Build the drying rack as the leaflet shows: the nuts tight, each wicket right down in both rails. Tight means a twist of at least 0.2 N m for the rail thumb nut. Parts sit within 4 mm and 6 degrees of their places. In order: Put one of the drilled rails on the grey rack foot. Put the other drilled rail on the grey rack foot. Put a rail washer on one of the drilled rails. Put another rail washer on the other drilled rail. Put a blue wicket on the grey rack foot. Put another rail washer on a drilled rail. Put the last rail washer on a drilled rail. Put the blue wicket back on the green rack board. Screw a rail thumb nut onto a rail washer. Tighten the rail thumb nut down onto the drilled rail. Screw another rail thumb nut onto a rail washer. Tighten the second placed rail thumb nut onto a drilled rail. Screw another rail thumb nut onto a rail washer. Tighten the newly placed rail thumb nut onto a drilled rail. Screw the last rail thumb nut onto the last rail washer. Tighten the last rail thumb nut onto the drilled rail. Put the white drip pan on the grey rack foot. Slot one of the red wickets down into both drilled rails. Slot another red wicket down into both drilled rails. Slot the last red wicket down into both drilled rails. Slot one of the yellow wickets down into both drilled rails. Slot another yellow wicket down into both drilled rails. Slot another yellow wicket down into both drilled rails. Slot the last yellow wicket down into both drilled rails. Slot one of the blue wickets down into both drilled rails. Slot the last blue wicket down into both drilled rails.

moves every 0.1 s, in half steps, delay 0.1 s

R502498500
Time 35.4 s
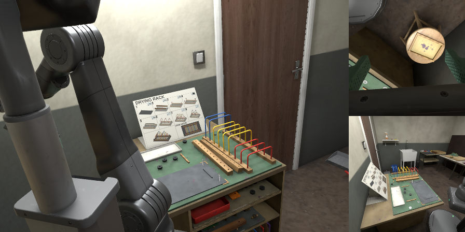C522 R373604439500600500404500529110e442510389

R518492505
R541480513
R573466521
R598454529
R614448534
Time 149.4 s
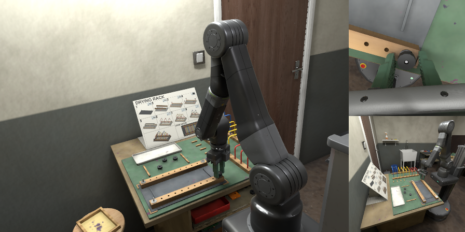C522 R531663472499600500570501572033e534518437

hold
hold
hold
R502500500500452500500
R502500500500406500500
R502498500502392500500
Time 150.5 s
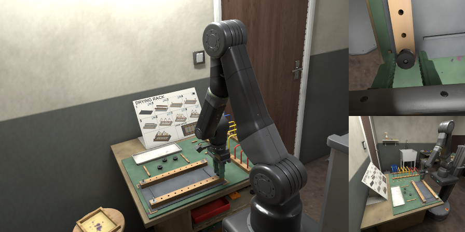C522 R531663472500600500451500587033e534519438

R502500498500390500500
R500498498500390500500
R500498500500390500500
R500498500500390500500
R502500498500392500500
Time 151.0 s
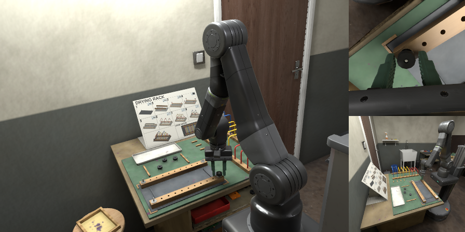C522 R530663472500600500400500500033e534518438

R502500498500392500500
R500500498500390500500
R500498500500390500500
R500498500500390500500
R500500498500390500500
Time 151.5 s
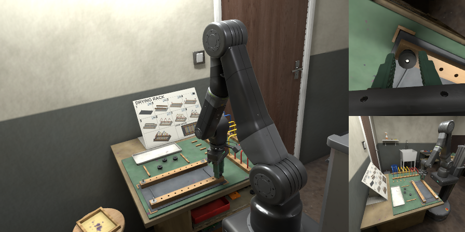C522 R531663471500600500450500413033e534518438

R500500498500392500500
R502498500500392500500
R502498500500390500500
R500500500502390500500
R500500498500390500500
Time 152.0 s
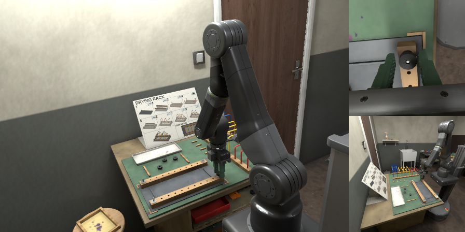C522 R531663471500600500541500409033e534518438

R502500498500390500500
R502500500500392500500
R500500498500392500467
R500498498500390500500
R500498498500398500500
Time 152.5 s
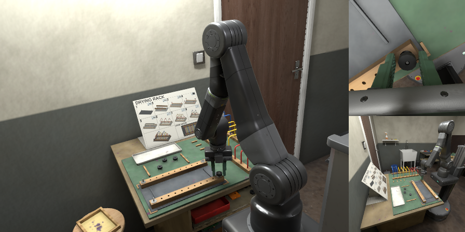C522 R531664472500600500600500501033e534519438

R502498500500438500500
R502500500500478500500
hold
hold
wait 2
R500500500500548500500
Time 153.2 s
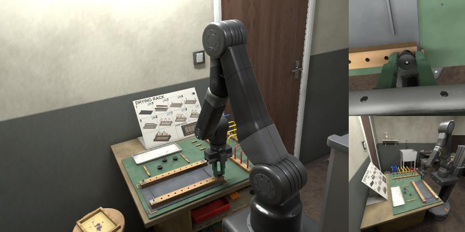C522 R531663472500600500592500539025e534519438

R500500500500594500500
R500500500500608500500
R500500500500610500500
R500500500502610500500
R500500500502610500500
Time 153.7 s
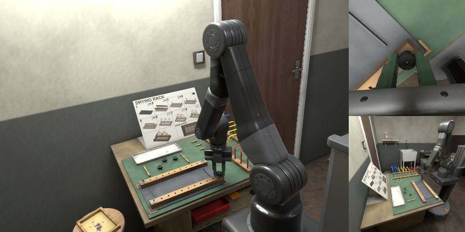C522 R531663471500600500593500464025e534519438

R500500500500610500500
R498500500500610500500
R498500500502608500500
R498500502502608500500
R498500502500610500500
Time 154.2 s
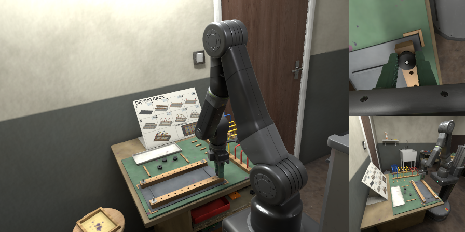C522 R531664471501600500515500401025e534519438

R498500502502610500500
R498500502502610500500
R498500502502610500500
R498500504502610500500
R498500504502610500500
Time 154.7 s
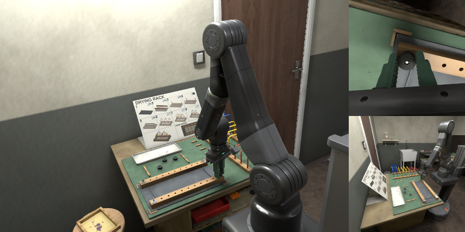C522 R531664471501600500421500438025e534519438

R500500504502608500500
R500500504502608500500
R500500504502610500500
R500500504502610500500
R502500504502610498500
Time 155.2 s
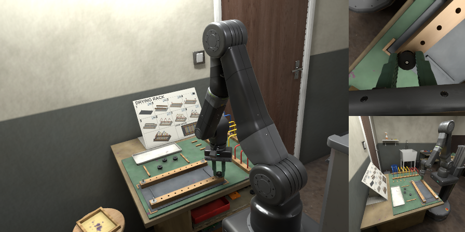C522 R530664471500600499407500538025e534519438

R502500504500610498500
R502500502500610498500
R502500502502608498500
R502500502502608500500
R502500502500610500514
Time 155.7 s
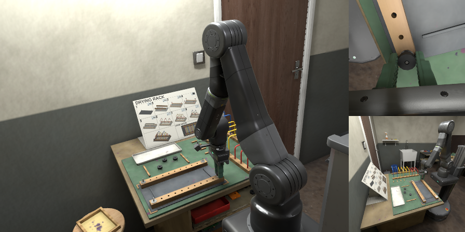C522 R531664472500600499487501599025e534519438

R502500502500610500508
R502500502502602500500
R502500502502562500500
R502500500500522500500
hold
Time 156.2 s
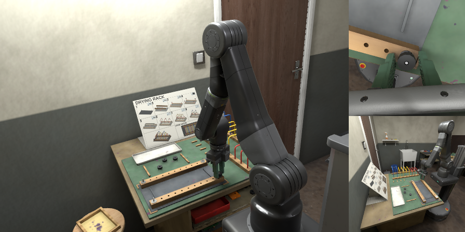C522 R531664472500600500568501574033e534519438

hold
hold
hold
R500500500500452500500
R500500500500406500500
R500498498500392500500
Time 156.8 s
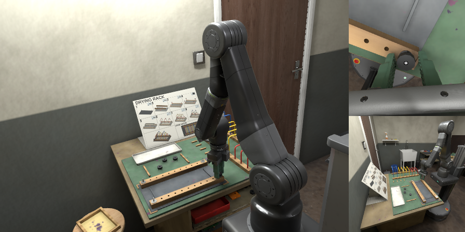C522 R531664472500600499551501586033e534519438

R502498498500390500500
R502498498500390500500
R500500498500392500500
R500500498500390500500
R502500498500390500500
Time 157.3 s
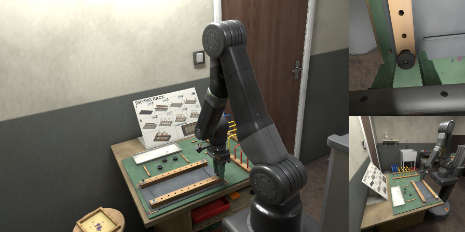C522 R531664472501600500451501587033e534519438

R502498500500392500500
R500498500500390500500
R500500498500390500500
R500500498500392500500
R502500500500390500500
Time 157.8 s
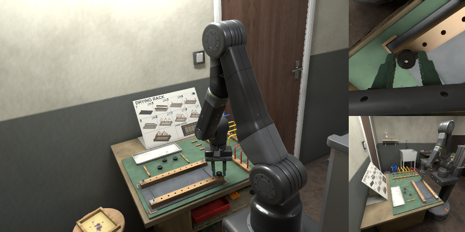C522 R530664472501600500400501500033e534519438

R502498500500390500500
R500498498500392500500
R500500498500390500500
R500500498500390500500
R500500500500390500500
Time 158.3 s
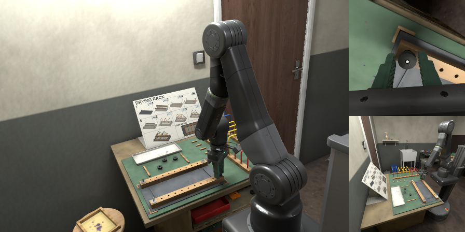C522 R531664471500600500451500413033e534519438

R500498500500390498500
R502498500500392498500
R502500498500392500500
R500500498500390500500
R500500498500390500500
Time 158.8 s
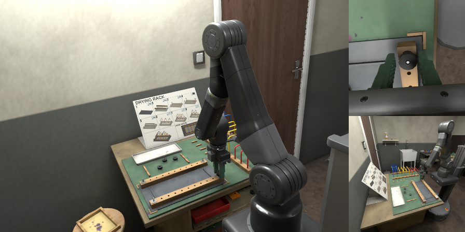C522 R531664471500600500541500409033e534519438

R500500500500390500500
R502498500500390500500
R502498498500392500467
R502498498500392500500
R500500498500398500500
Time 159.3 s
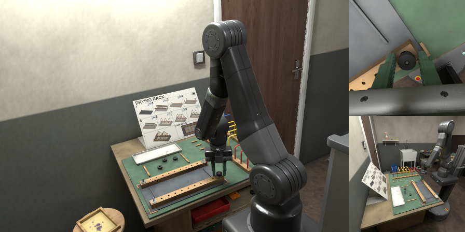C522 R531664472500600500600500501033e534519438

R500500500500436500500
hold
hold
hold
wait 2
R500500498500546500500
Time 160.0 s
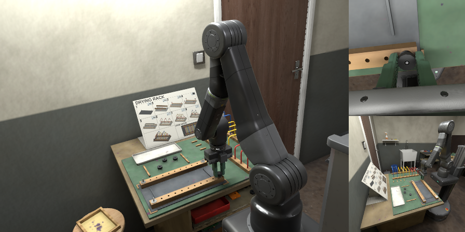C522 R531664472500600500592500539024e534519438

R500500498500594500500
R500500498500608502500
R500500498500610500500
R500500498500610500500
R500500498500610500500
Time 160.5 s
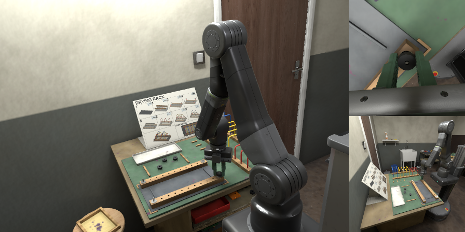C522 R531664471500600500593500464024e534519438

R500500500500610500500
R498500500500610500500
R498500500500608500500
R498500500502608500500
R498500500502610500500
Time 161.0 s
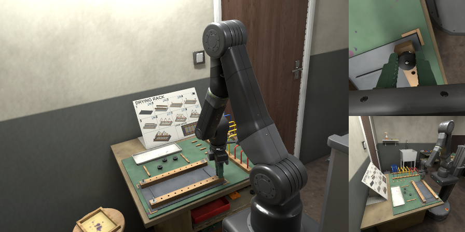C522 R531664471500600500505500400024e534519438

R498500502500610500500
R498500502500610500500
R498500502502610500500
R498500502502610500500
R498500504502610500500
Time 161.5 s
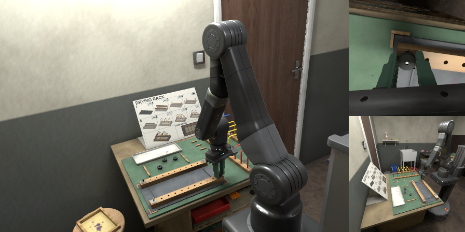C522 R531664471501600499421500438024e534519438

R500500504502610500500
R500500504502610500500
R500500504502610500500
R500500504502608498500
R502500504502608498500
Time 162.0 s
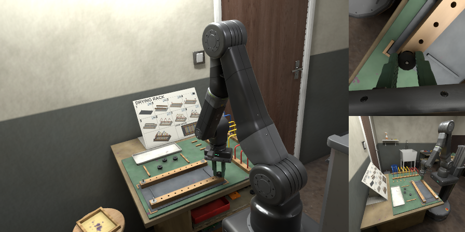C522 R530664471500600499412500548024e534519438

R502500504502610500500
R502500502500610500500
R502500502500610500500
R502500502502610500500
R502500502502610500515
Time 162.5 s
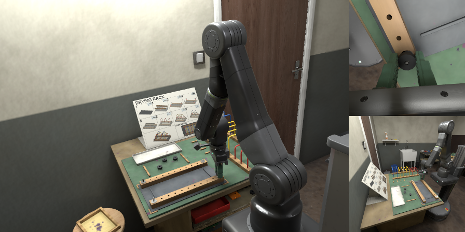C522 R531664472500600499487501599024e534519438

R502500502502610500509
R502500502502602500500
R502500500500562500500
R502500500500520498500
hold
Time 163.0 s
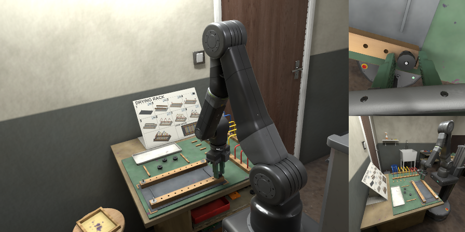C522 R531664472500600499571501571033e534519438

R500500498
hold
hold
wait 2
R500498498500454500500
R500498498500408502500
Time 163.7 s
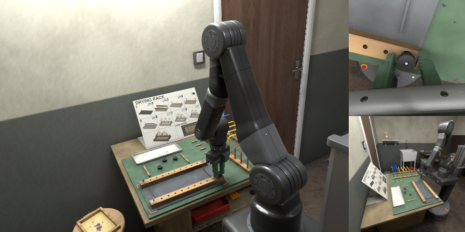C522 R531664472500600500570500571033e533519438

R502500500500392502500
R502500500500390500500
R500500498500390500500
R500498498500390500500
R500498498500390500500
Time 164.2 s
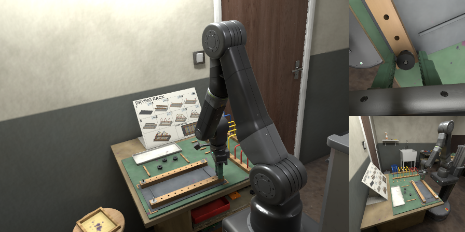C522 R531664472500600500480500598033e534519438

R500500498500392500500
R502500500500392500500
R502500500500390500500
R500498498500390500500
R500498498500390500500
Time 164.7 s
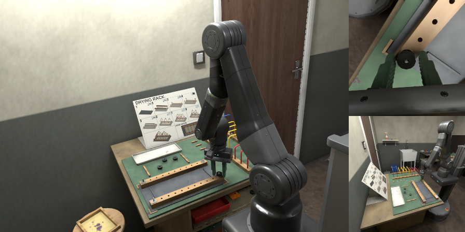C522 R531664472500600500405500531033e534519438

R502500498500390500500
R502500500500392500500
R500498500500392500500
R500498500500390500500
R500500498500390500500
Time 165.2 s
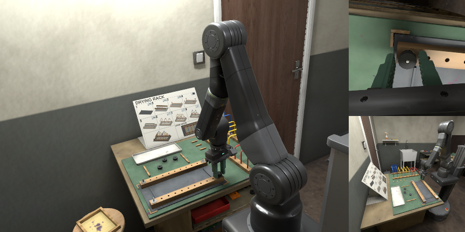C522 R531664472500600500419500441033e534519438

R500500498500390500500
R500500498500390500500
R502500500500390500500
R502498500500392500500
R500498498500392500500
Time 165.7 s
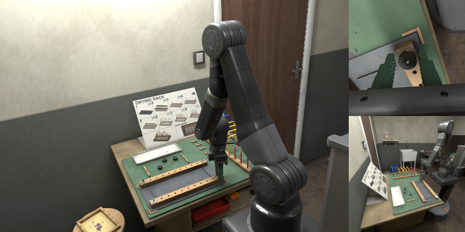C522 R531664471500600500511500401033e534519439

R500500498502390500500
R500500500502390500500
R502498498500390500500
R502498498500390500467
R500500498500392500500
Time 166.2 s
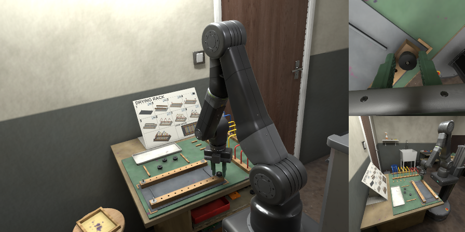C522 R531664472500600500592500461033e534519438

R500500500500398500500
R500498500500436500500
hold
hold
hold
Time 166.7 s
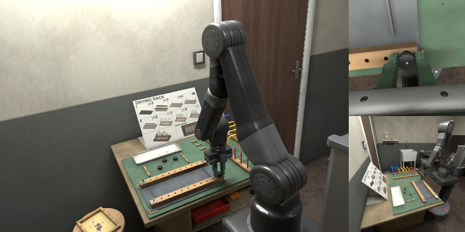C522 R531664472500600500592500539024e533519438

R500498500500546500500
R500498500500594500500
R500498500500610500500
R500498500500610500500
R500498500502610500500
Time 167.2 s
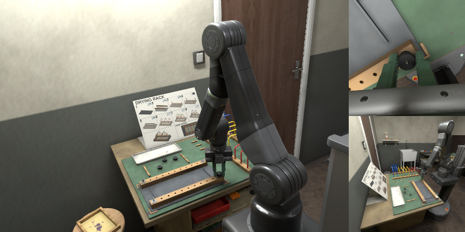C522 R531664471500600500599500485024e533519438

R500498500502612500500
R500498500500612500500
R500500500500610500500
R498500500500610500500
R498500502500610500500
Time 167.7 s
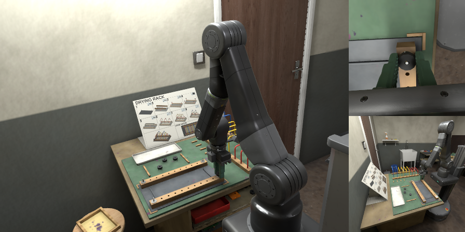C522 R531664471500600500535500406024e533519438

R498500502502610500500
R498500502502610500500
R498500502502610500500
R500500502502610500500
R500500502502610500500
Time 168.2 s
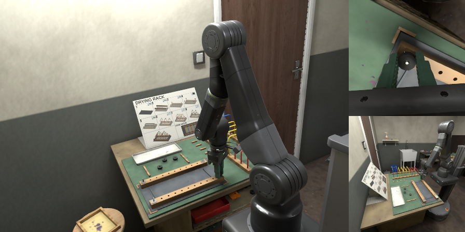C522 R531664471501600500436500423024e533519438

R500500502502610500500
R500500502502610500500
R500500502500610500500
R500500502500610500500
R500500502502612500500
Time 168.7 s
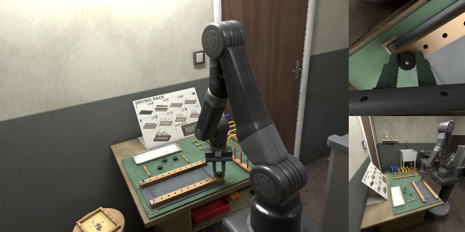C522 R531664471501600499401501517024e533519438

R500500502502612500500
R500500502502610500500
R500500502500610500500
R502500502500610500500
R502500502502610500500
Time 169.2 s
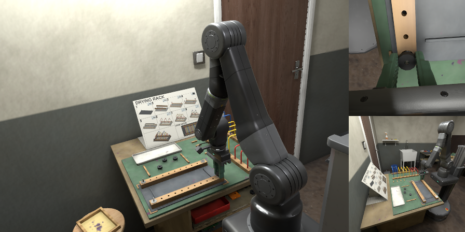C522 R531664472500600499467501594024e533519439

R502500502502610500515
R502500500500610500509
R502500500500602500500
R502500500502564500500
hold
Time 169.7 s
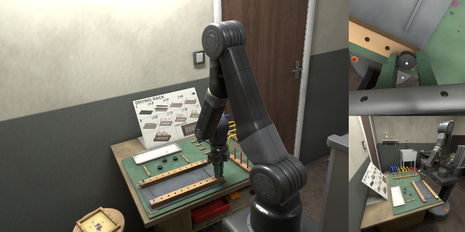C522 R531664472500600499563501577036e534519439

hold
R500498500500500500500
hold
R500500498
hold
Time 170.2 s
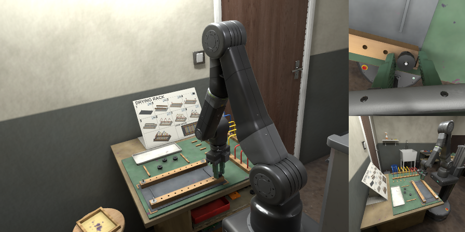C522 R531664472500600500571500571033e534519439

hold
hold
R502498500500454500500
R500498500500410500500
R500500498500396500500
R500500498500394500500
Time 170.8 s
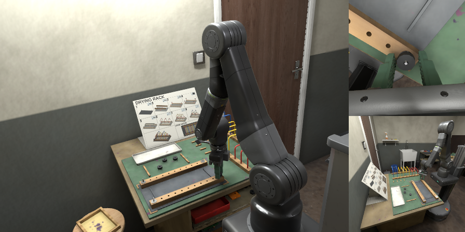C522 R531664472500600500534500594033e533519439

R500500498500394500500
R500498500500394500500
R502498500500392500500
R502500498500394500500
R500500498500394500500
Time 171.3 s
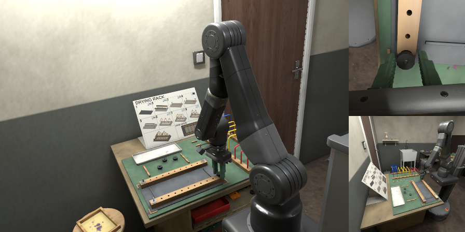C522 R531664472500600500437500578033e533519439

R500500498500394500500
R500500498500394500500
R502500498500394500500
R502498500500394500500
R500498500500394500500
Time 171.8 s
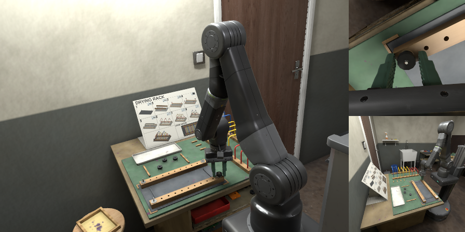C522 R531665472500600500401500487033e533519439

R500500498500394500500
R502500498500394500500
R502500500500394500500
R500498500500394500500
R500498498500392500500
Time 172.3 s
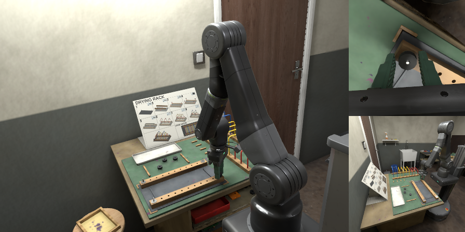C522 R531665471500600500459500409033e533519439

R500500498500392500467
R500500500500394500500
R500500500502402500500
R502498498502440500500
R502498498500480500500
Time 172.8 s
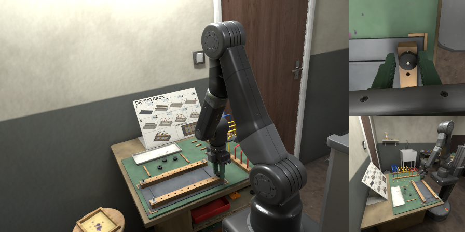C522 R531665471500600500551500414028e533519439

hold
hold
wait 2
R500498502500538500500
R500498502500578500500
R500498502500590500500
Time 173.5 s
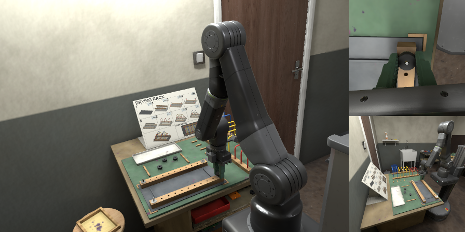C522 R531665471500600500545500411024e533519439

R500498502500592500500
R500498502500592500500
R500498500500592500500
R500498500500592500500
R500498500500592500500
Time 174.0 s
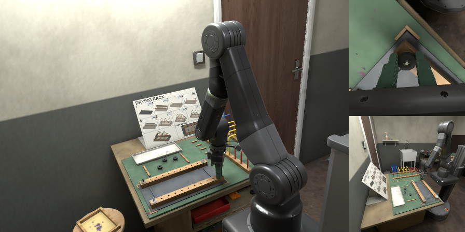C522 R531665471500600500462500408024e533519439

R500498500500592500500
R500498502500592500500
R500498500500590500500
R500498500502590500500
R500498502502590500500
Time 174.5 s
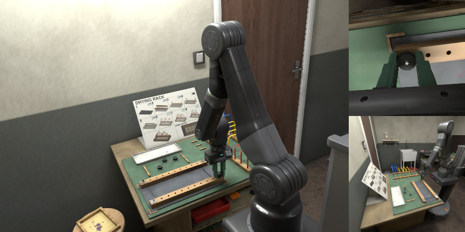C522 R531665471500600500404500471024e533519439

R500496502500590500500
R500496500500590500500
R500496500500590500500
R500498498500590500500
R500498498500590500500
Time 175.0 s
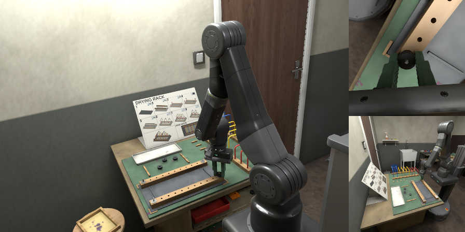C522 R531665472500600500411500546023e533519439

R498498500500590500500
R498498500500586500500
R498498500502566500500
R500500500500468500500
hold
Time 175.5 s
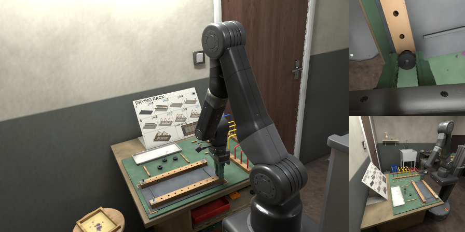C522 R531665472500600499476501597023e533519439

hold
hold
hold
R500500500500512500500
R500500498500526500500
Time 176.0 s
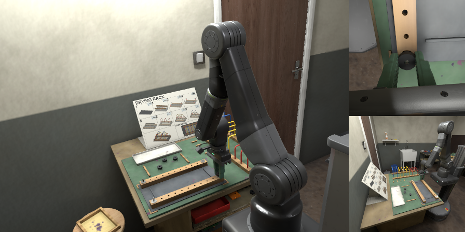C522 R531665472500600499456501590023e533519439

R500500498500534500500
R500500500500534500500
R500498500500528500500
R500498500500520500500
R500498500500514500500
